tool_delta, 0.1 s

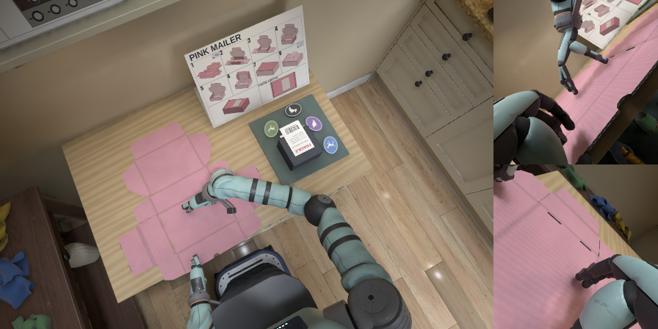R -162 1052 143, -3 100 -1, -96 -3 -29, 81, tips 13 -10 103, 18 89 104, 4 90 105. L -162 1062 -51, -13 90 42, 27 44 -86, 21, tips 13 -16 90, 14 -62 92, 5 -37 62. Base. Camera 1940, 0 96 27, 100 0 0

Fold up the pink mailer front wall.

R500501507t500500500i500500500m500500500 L500499501500500500501t500500500i500500500m500500500 B500500500
